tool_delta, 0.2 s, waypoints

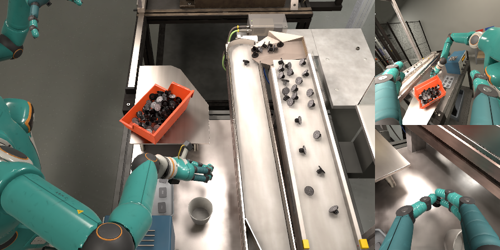R 33 930 492, 68 66 32, 65 -34 -69, 0, tips 0 -10 146, 12 3 145, -12 11 147. L -381 600 799, 57 7 -82, -78 36 -51, 126, tips 0 75 145, 12 -74 147, -12 -74 147. Camera 1016, -2 82 58, 100 2 0

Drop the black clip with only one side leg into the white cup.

R473538461478494520500t500504498i500500500m500494498 L500500500
